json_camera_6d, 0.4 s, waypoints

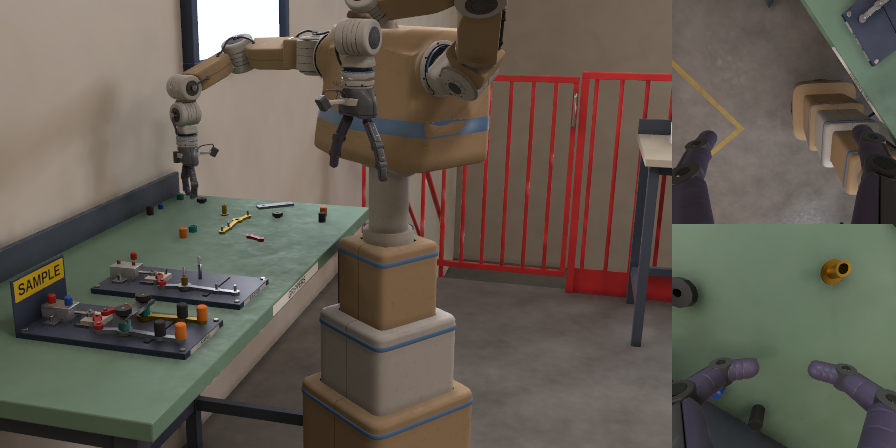R -408 -74 2340, 1 96 26, 38 24 -89, 41, tips 0 -30 130, 0 28 131. L 40 -106 1548, 0 96 27, -58 -22 78, 126, tips 0 75 146, 0 -74 147. Base. Camera 1472, 0 -96 -27
{"right": {"position": [-0.408, -0.074, 2.340], "rotation": [0.925, -0.109, 0.365, 0.381, 0.240, -0.893], "gripper": 0.041, "thumb": [0.000, -0.030, 0.130], "index": [0.000, 0.028, 0.131]}, "left": {"position": [0.040, -0.106, 1.548], "rotation": [-0.811, 0.161, -0.562, -0.584, -0.220, 0.781], "gripper": 0.126, "thumb": [0.000, 0.075, 0.146], "index": [0.000, -0.074, 0.147]}, "base": [0.000, 0.000, 0.000]}

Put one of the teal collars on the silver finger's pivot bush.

{"right": {"position": [-0.450, -0.090, 2.453], "rotation": [0.998, 0.018, -0.053, -0.056, 0.271, -0.961], "gripper": 0.041, "thumb": [0.000, -0.030, 0.130], "index": [0.000, 0.029, 0.130]}, "left": {"position": [0.040, -0.106, 1.548], "rotation": [-0.811, 0.161, -0.562, -0.584, -0.219, 0.781], "gripper": 0.126, "thumb": [0.000, 0.075, 0.146], "index": [0.000, -0.074, 0.147]}, "base": [0.000, 0.000, 0.000]}
